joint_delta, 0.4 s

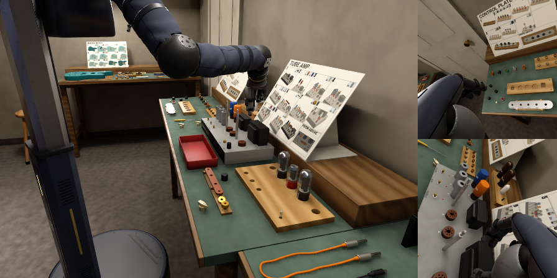R joints -3 49 -2 94 72 -58 -39, 464 -392 181, 0 0 -100, 80 60 0, 41, tips 15 19 124, 24 75 125, 6 75 125, -10 40 66, -21 39 60. L joints 33 74 -18 129 63 -84 43, 459 329 454, 0 0 -100, -100 0 0, 96, tips 15 12 123, 21 -106 124, 4 -106 125, -13 -107 122, -28 -104 102. Torso joints 931. Base. Camera -291 -955 450, 64 66 -38, 72 -69 0

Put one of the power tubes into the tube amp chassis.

R363455642545295562809502t500499500i500501500m500501500r500500500l500500500 L502499499500499498500500 B500500500
